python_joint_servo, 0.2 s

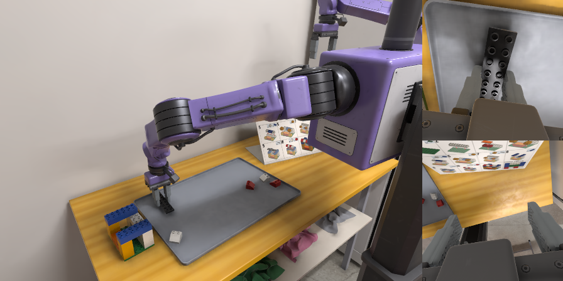R joints 127 54 75 93 65 131 172, 496 -277 474, 0 0 -100, 0 -100 0, 94. L joints 70 71 74 81 -74 -64 34, 454 490 29, 0 0 -100, 10 -100 0, 31. Torso joints 844. Base. Camera -330 700 640, 80 -42 -43, -47 -88 -2
right.servo_j([2.218, 0.935, 1.311, 1.629, 1.131, 2.289, 3.002])
right.gripper.move(0.094)
left.servo_j([1.225, 1.244, 1.295, 1.408, -1.286, -1.125, 0.590])
left.gripper.move(0.031)
torso.move(0.844)
base.move(0.000, 0.000, 0.000)

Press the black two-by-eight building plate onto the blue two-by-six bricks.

right.servo_j([2.219, 0.936, 1.311, 1.631, 1.131, 2.289, 3.002])
left.servo_j([1.339, 1.352, 1.309, 1.529, -1.250, -1.277, 0.646])
left.gripper.move(0.000)
